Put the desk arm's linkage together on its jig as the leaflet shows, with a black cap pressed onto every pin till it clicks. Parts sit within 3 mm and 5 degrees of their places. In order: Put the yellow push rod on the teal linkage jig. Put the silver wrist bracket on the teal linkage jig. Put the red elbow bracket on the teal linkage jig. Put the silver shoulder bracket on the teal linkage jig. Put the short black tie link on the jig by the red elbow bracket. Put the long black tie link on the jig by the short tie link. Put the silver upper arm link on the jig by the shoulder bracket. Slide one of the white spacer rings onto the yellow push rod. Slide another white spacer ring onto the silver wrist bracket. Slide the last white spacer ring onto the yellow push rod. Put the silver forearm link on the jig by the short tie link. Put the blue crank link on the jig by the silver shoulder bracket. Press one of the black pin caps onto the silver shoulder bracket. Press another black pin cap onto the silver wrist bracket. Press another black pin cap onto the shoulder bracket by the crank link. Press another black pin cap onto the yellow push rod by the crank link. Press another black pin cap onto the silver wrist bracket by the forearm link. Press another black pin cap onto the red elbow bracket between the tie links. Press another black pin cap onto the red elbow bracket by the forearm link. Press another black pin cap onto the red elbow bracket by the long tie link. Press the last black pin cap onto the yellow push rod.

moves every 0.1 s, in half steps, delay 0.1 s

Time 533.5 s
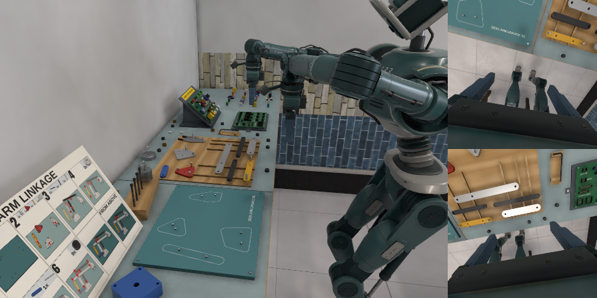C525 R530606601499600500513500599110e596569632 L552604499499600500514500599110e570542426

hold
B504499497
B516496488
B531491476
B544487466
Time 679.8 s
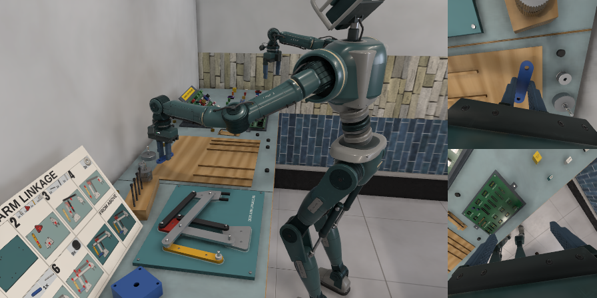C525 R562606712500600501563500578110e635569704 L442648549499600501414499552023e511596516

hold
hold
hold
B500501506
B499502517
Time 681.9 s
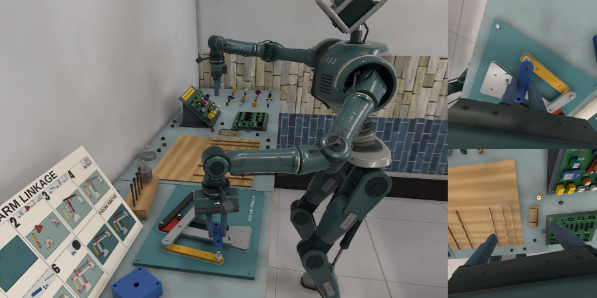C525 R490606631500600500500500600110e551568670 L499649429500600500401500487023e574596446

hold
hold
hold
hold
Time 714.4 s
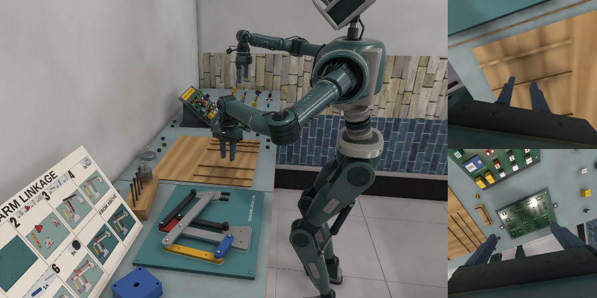C525 R523606691500600500533500594110e594568708 L507648551499600500422500562033e542595486

L558502595
L558500598
L558500598
L559500596500502500500
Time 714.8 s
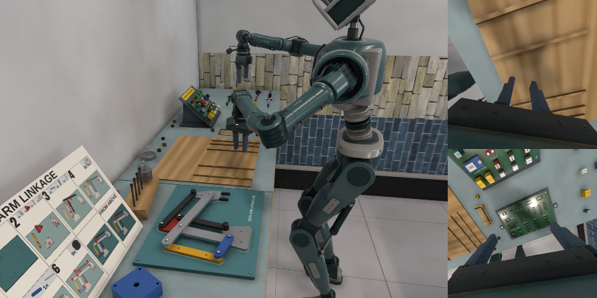C525 R523606691500600501533500594110e594568708 L520648572500600500422500562033e536602501

L559500596
L559500596e470506591
L558500598e472498595
L558500598e475490597
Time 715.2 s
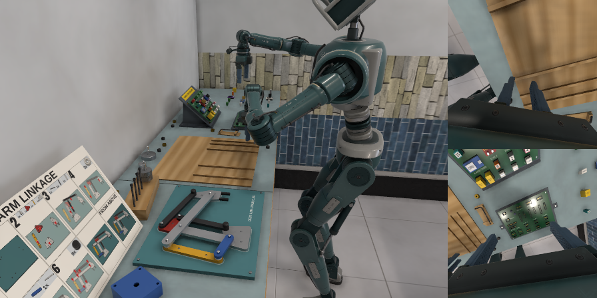C525 R523606691500600501533500594110e594568708 L533648593499600500422500563033e530605521

L558504595e486496600
L556506591e500506598
L554514587e512516593
L548524578e520518581
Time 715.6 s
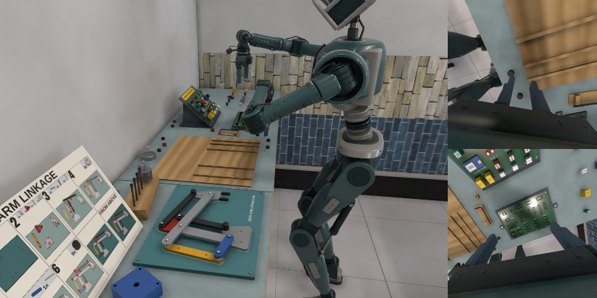C525 R523606691500600500533500594110e594568708 L545649613500600500422500563033e530606542

L536542558
L523550538
L511536519
hold
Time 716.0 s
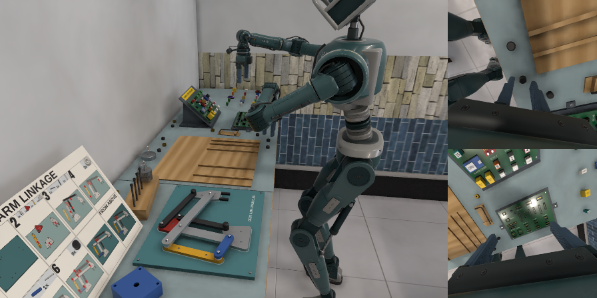C525 R523606691500600500533500594110e594568708 L553658624500600500422500563033e534610551

hold
hold
hold
hold
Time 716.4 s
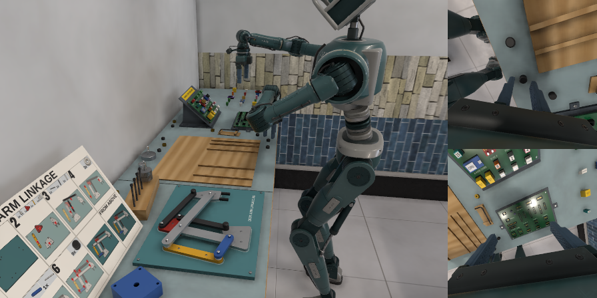C525 R523606691500600500533500594110e594568708 L553658624500600500422500563033e534610551

L498500499
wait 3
L500508500
L497518500501502498500
L497522500
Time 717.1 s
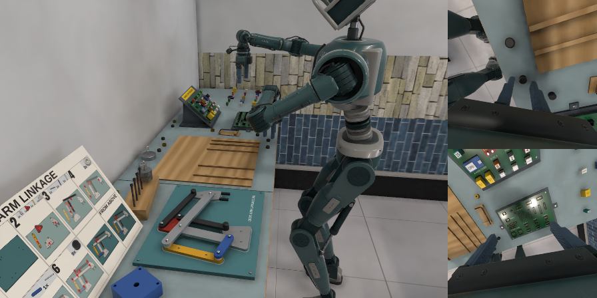C525 R523606691500600500533500594110e594568708 L552660624500600500422500563033e534610550

L498520499503500500476
L498514499
hold
L500502500
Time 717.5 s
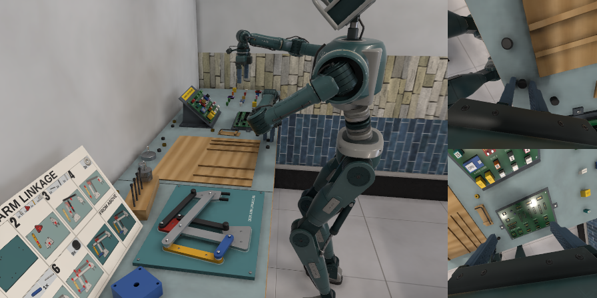C525 R523606691500600500533500594110e594568708 L552663624500600502423499563019e534611549

hold
hold
hold
hold
L500476497
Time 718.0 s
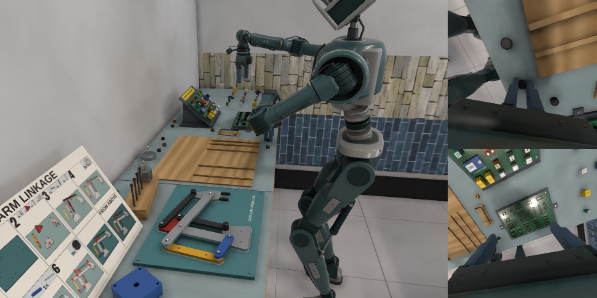C525 R523606691500600500533500594110e594568708 L552663624500600502423499563017e535611549

L497452490
L492444471
L486452446
L480468421
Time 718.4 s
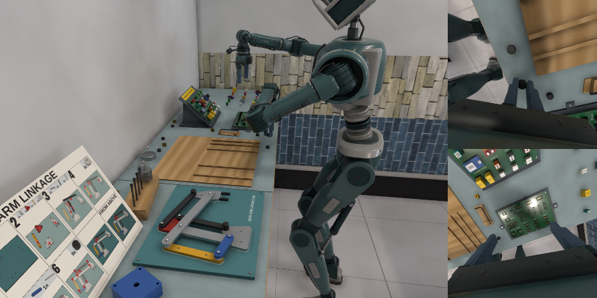C525 R523606691499600500533500594110e594568708 L550653618500600502423499563017e531607544

L477480406e491492410
L475490398
L475498392
L473500391497500500500
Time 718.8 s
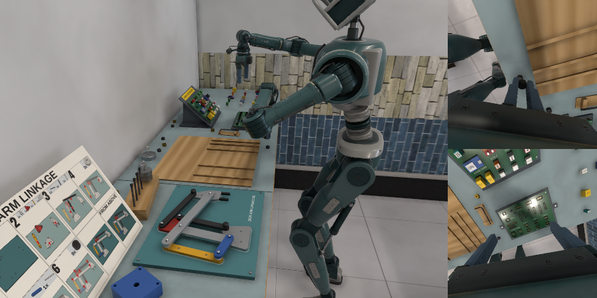C525 R523606691500600500533500594110e594568708 L545650596500600502423499563017e530605521

L473500391
L475500392
L474500389498498499500
L474500389
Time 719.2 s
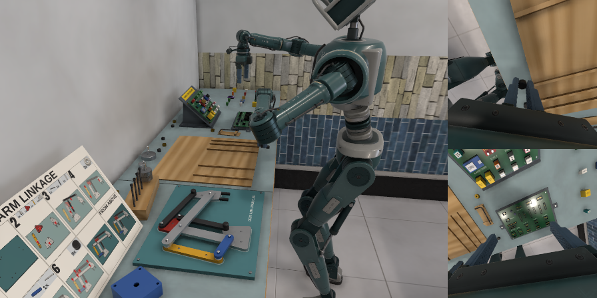C525 R523606691500600500533500594110e594568708 L539650573500600501422499563017e536598496

L473500391
L473500391
L474500389
L473498391
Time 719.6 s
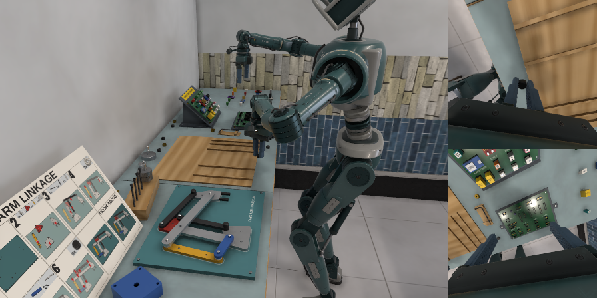C525 R523606691500600500533500594110e594568708 L533650549500600501422500563017e550586476

L473498391497498500500
L473500391
L473500391
L473498391
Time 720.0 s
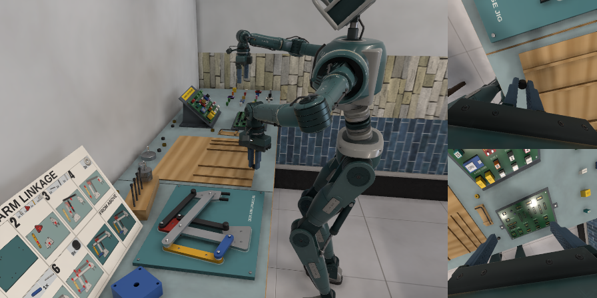C525 R523606691500600500533500594110e594568708 L527650526500600500422500562017e564573464

L473498391
L475500392
L476500390
L474498389
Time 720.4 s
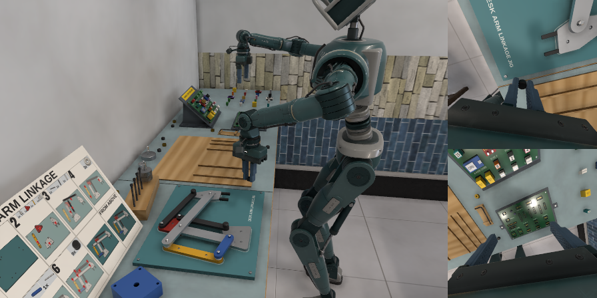C525 R523606691500600500533500594110e594568708 L521650502500600500421500562017e575563460

L473498391
L473498391e518490496
L473500391499498502500e515496497
L473500391
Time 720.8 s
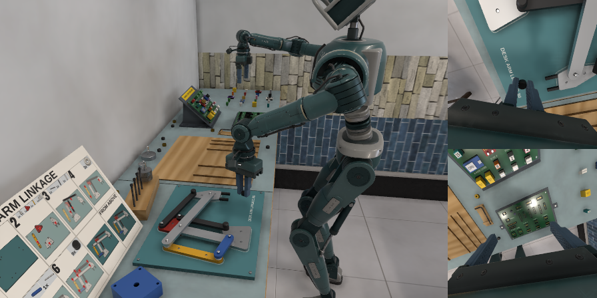C525 R523606691499600500533500594110e594569708 L515650478500600499421500561017e579560459

L475500392
L475498392
L474498394
L476500403
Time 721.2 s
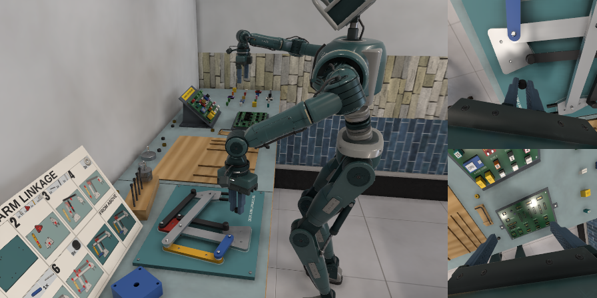C525 R523606691499600500533500594110e594569708 L509650455500600499421501561017e577562460

L480500419
L486500443
L491500465499500502500
L495500474
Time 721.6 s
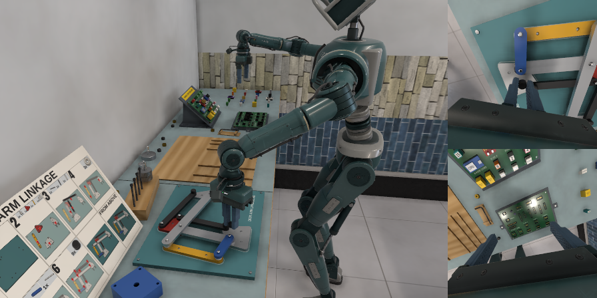C525 R523606691499600500533500594110e594568708 L505650442500600499421501561017e573566461

L496500476
L497500485
hold
hold
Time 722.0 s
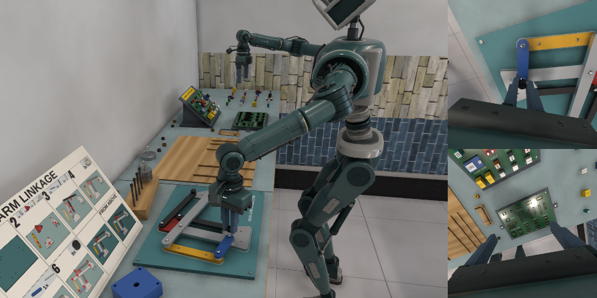C525 R523606691500600500533500594110e594569708 L505650438500600498421501561017e572567461

hold
L497510498
L496518499503500500500
L497520500
L498516499
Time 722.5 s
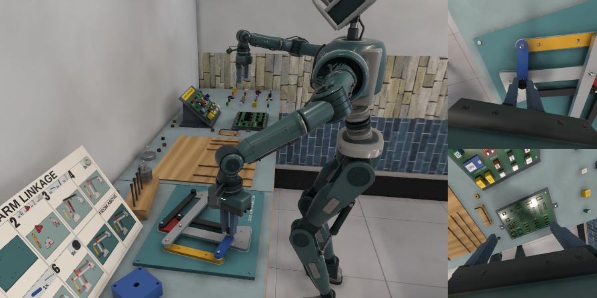C525 R523606691500600500533500594110e594569708 L504652438500600500421500561017e570568462

L500514500
L500512500
hold
hold
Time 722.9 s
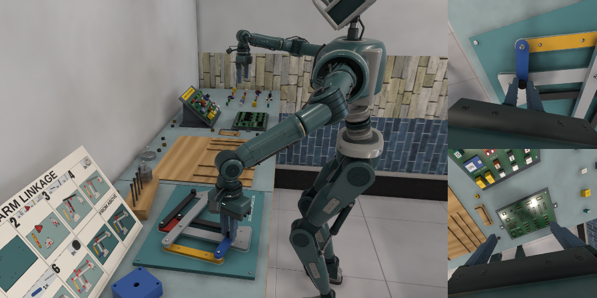C525 R523606691499600500533500594110e594568708 L504655438500600500421500561017e569569462

L499510502
L499516502
L500516500
L499514502
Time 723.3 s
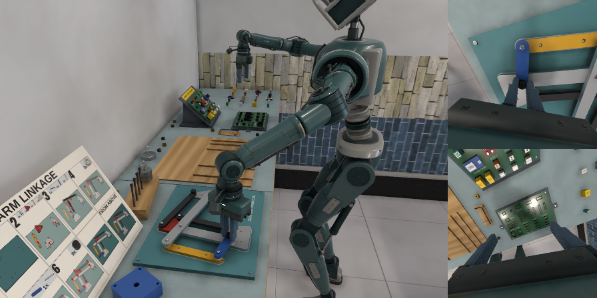C525 R523606691499600500533500594110e594568708 L504655438499600499421500561017e569570462

L499506502
L499500502
L499496502
hold
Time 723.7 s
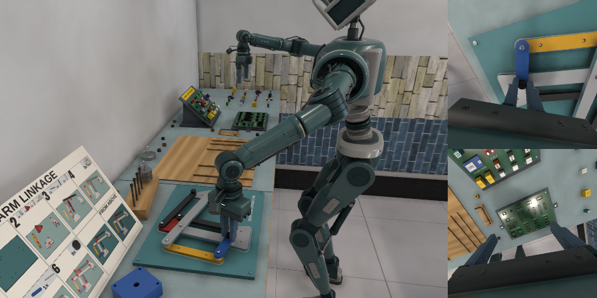C525 R523606691500600500533500594110e594569708 L504655438500600499421500561017e569569462

hold
hold
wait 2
L499500502500500500515
L499500502500500500509
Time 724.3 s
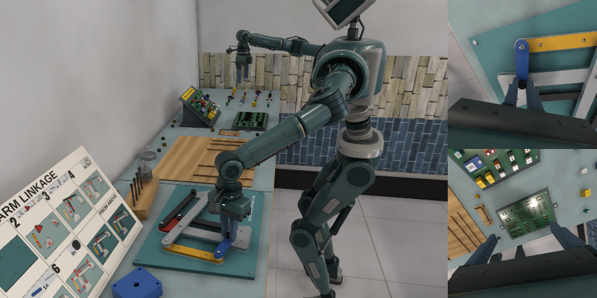C525 R523606691500600500533500594110e594568708 L504655438500600499421500561019e569569462

L500500500
hold
L501496498
L500472500
